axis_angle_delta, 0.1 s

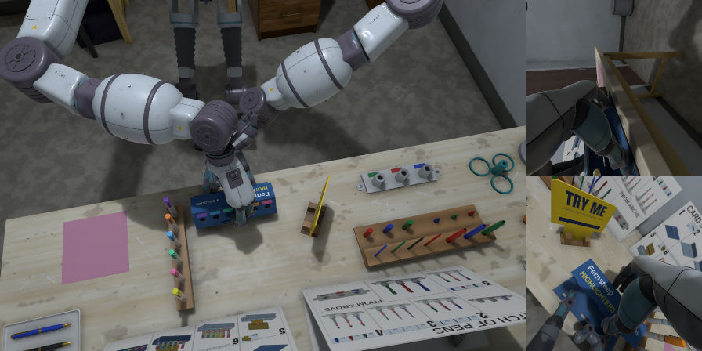R 764 134 86, -12 -22 -97, 87 44 -20, 69, tips 21 13 153, 30 100 155, 6 103 154. L 715 121 15, 82 15 -56, -18 98 -1, 84, tips 22 14 152, 22 -126 154, 8 -54 93. Base. Camera 1138 203 987, -44 1 -90, 1 100 1

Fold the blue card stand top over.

right position: 2.3 0.5 -0.9; rotation: -0.41 0.91 -0.01 3.3; gripper: 6.7; thumb: 0.0 0.0 0.0; index: -0.1 -0.2 0.0; middle: 0.0 0.0 0.0
left position: 0.0 0.2 -1.3; rotation: -0.22 0.94 0.25 1.1; gripper: 6.9; thumb: 1.7 -1.6 0.4; index: 0.6 1.4 0.3; middle: 0.0 0.0 -0.1
base: 0.0 0.0 0.0
